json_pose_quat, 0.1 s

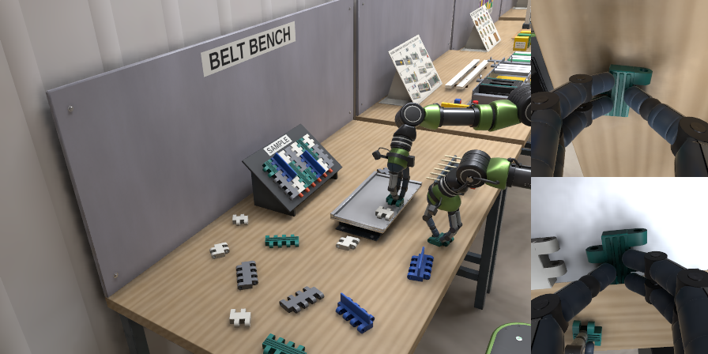R 535 134 900, 0 0 -100, -3 -100 0, 6, tips 0 -12 145, 12 11 147, -12 11 147. L 378 217 851, 0 0 -100, 98 -20 0, 8, tips 0 12 146, 12 -13 147, -12 -12 147. Base. Camera 97 1408 1641, 53 -72 -45, -83 -55 -8
{"right": {"position": [0.535, 0.134, 0.900], "rotation": [0.001, -1.000, 0.016, 0.002], "gripper": 0.006, "thumb": [0.000, -0.012, 0.145], "index": [0.012, 0.011, 0.147], "middle": [-0.012, 0.011, 0.147]}, "left": {"position": [0.378, 0.217, 0.851], "rotation": [0.000, 0.775, 0.632, -0.002], "gripper": 0.008, "thumb": [0.000, 0.012, 0.146], "index": [0.012, -0.013, 0.147], "middle": [-0.012, -0.012, 0.147]}, "base": [0.000, 0.000, 0.000]}

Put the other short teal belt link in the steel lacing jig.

{"right": {"position": [0.535, 0.134, 0.897], "gripper": 0.000, "thumb": [0.000, 0.000, 0.140], "index": [0.012, 0.001, 0.143], "middle": [-0.012, 0.001, 0.143]}, "left": {"position": [0.377, 0.217, 0.848], "rotation": [0.000, 0.775, 0.632, -0.003], "gripper": 0.006, "thumb": [0.000, 0.013, 0.146], "index": [0.012, -0.007, 0.147], "middle": [-0.012, -0.013, 0.147]}}
